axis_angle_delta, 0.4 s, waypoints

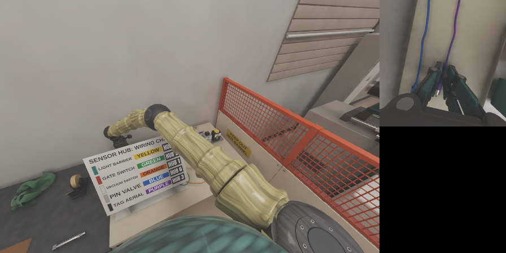R 888 132 883, -1 -19 -98, -100 5 0, 14. Base. Camera 127 -36 1676, 69 -32 -65, -42 -91 0

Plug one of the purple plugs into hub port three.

position: -0.2 -0.6 4.5; rotation: -0.07 -0.59 0.80 0.2; gripper: 0.0
base: 0.0 0.0 0.0
